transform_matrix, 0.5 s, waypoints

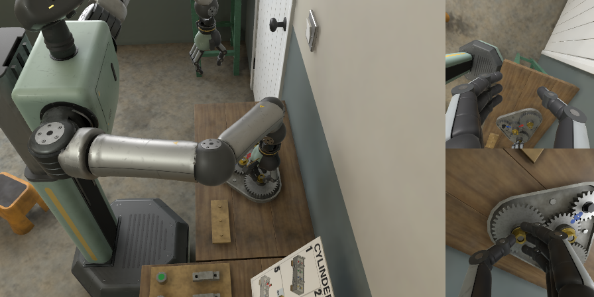R 570 -73 61, -5 4 -100, -68 73 6, 15, tips 0 -15 145, 23 10 145, 0 17 148, -23 9 145. L 401 339 193, 0 0 -100, 95 31 0, 60, tips 0 40 145, 23 -38 147, 0 -38 147, -23 -38 147. Base. Camera 432 -778 1093, 1 62 -78, 100 -2 -1
right matrix: -0.729 -0.683 -0.046 0.570 -0.684 0.728 0.041 -0.073 0.006 0.061 -0.998 0.061; gripper: 0.015; thumb: 0.000 -0.015 0.145; index: 0.023 0.010 0.145; middle: 0.000 0.017 0.148; ring: -0.023 0.009 0.145
left matrix: -0.312 0.950 -0.001 0.401 0.950 0.312 -0.001 0.339 -0.001 -0.002 -1.000 0.193; gripper: 0.060; thumb: 0.000 0.040 0.145; index: 0.023 -0.038 0.147; middle: 0.000 -0.038 0.147; ring: -0.023 -0.038 0.147
base: 0.000 0.000 0.000

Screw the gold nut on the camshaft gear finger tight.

right matrix: -0.969 0.246 0.011 0.570 0.246 0.968 0.052 -0.072 0.002 0.053 -0.999 0.061; gripper: 0.000; thumb: 0.000 -0.012 0.144; index: 0.023 0.012 0.146; middle: 0.000 0.009 0.145; ring: -0.023 0.010 0.146
left matrix: -0.313 0.950 -0.003 0.401 0.950 0.313 0.002 0.339 0.003 -0.002 -1.000 0.192; gripper: 0.059; index: 0.023 -0.038 0.146; middle: 0.000 -0.037 0.147
